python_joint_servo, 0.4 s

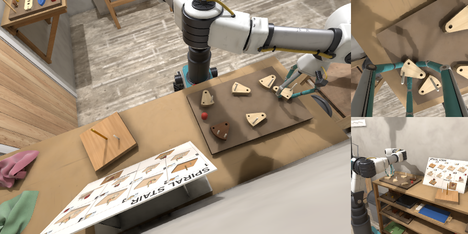R joints 100 -8 -94 61 -86 87 26, 532 228 35, 0 0 -100, -73 -68 0, 41, tips 0 -26 198, 23 14 199, -24 14 199. Torso joints 259. Base. Camera 828 -222 621, -44 -2 -90, 16 98 -10
arm.servo_j([1.738, -0.145, -1.642, 1.063, -1.500, 1.526, 0.459])
arm.gripper.move(0.041)
arm.move_thumb(0.000, -0.026, 0.198)
arm.move_index(0.023, 0.014, 0.199)
arm.move_middle(-0.024, 0.014, 0.199)
torso.move(0.259)
base.move(0.000, 0.000, 0.000)

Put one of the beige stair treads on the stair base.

arm.servo_j([1.821, -0.143, -1.587, 1.054, -1.448, 1.604, 0.452])
arm.gripper.move(0.026)
arm.move_thumb(0.000, -0.009, 0.193)
arm.move_index(-0.003, 0.000, 0.189)
arm.move_middle(0.002, -0.001, 0.189)
